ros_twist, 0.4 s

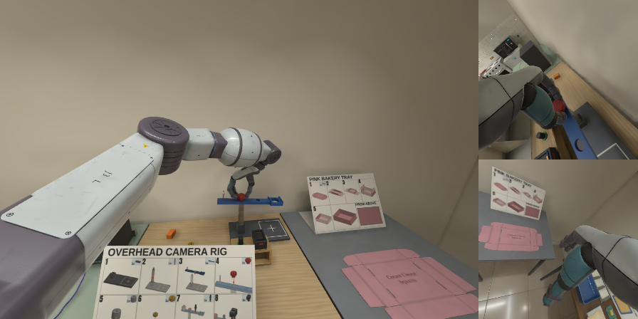R 620 -607 1245, 0 0 -100, 100 0 0, 119, tips 21 -13 152, 30 130 154, 6 130 155. L 868 324 1051, -2 1 -100, 39 -92 -2, 31, tips 22 -32 153, 30 -83 154, 6 -84 154. Base. Head 25 17. Camera 217 38 1452, 87 40 -30, 42 -91 0

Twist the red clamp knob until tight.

right_twist: {linear: {x: 0.000, y: 0.000, z: 0.000}, angular: {x: 0.00, y: 0.00, z: 0.00}}
right_gripper: {position: 0.119}
right_thumb: {thumb_x: 0.000, thumb_y: 0.000, thumb_z: 0.000}
right_index: {index_x: 0.000, index_y: 0.000, index_z: 0.000}
right_middle: {middle_x: 0.000, middle_y: 0.000, middle_z: 0.000}
left_twist: {linear: {x: 0.002, y: -0.007, z: -0.001}, angular: {x: -0.02, y: 0.02, z: -1.88}}
left_gripper: {position: 0.016}
left_thumb: {thumb_x: 0.001, thumb_y: -0.010, thumb_z: -0.003}
left_index: {index_x: -0.002, index_y: 0.007, index_z: -0.001}
left_middle: {middle_x: 0.001, middle_y: 0.007, middle_z: 0.001}
cmd_vel: {linear: {x: 0.000, y: 0.000}, angular: {z: 0.000}}
head: {pan: 0.00, tilt: 0.00}
